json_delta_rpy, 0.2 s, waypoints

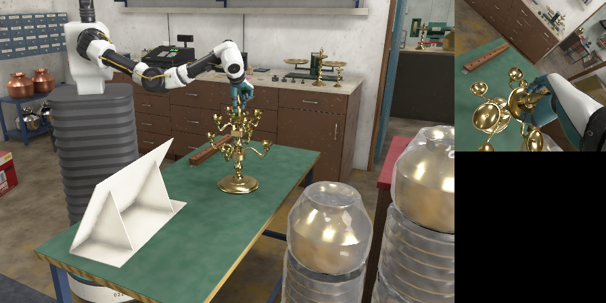R 562 -445 338, 0 0 -100, 56 83 0, 44, tips 15 17 124, 24 76 125, 6 76 125, -10 40 66, -22 39 60. Base. Camera 199 -1879 740, 20 91 -37, 98 -22 -1

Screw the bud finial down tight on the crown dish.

{"arm": {"position": {"x": 0.4, "y": 0.0, "z": 0.0}, "grip": 0.36, "thumb": {"thumb_x": 0.0, "thumb_y": 5.0, "thumb_z": 0.0}, "index": {"index_x": 0.0, "index_y": -5.0, "index_z": 0.0}, "middle": {"middle_x": 0.0, "middle_y": -4.0, "middle_z": 0.0}, "ring": {"ring_x": 0.0, "ring_y": 0.1, "ring_z": 0.0}, "little": {"little_x": 0.4, "little_y": 0.1, "little_z": -0.5}}, "base": {"forward": 0.1, "left": 0.0, "turn_left": 0.0}}
